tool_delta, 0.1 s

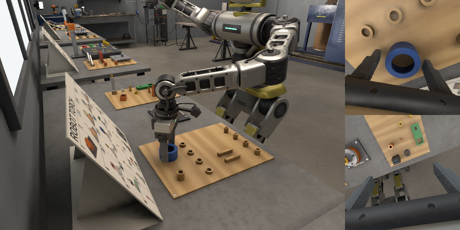R -114 96 1207, 0 100 0, -30 0 96, 110. L -23 426 620, 0 100 0, -23 0 -97, 78. Base. Camera 1236, -1 44 90, 100 2 0

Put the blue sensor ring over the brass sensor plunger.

R500500500 L500500500500500500460 B500500500
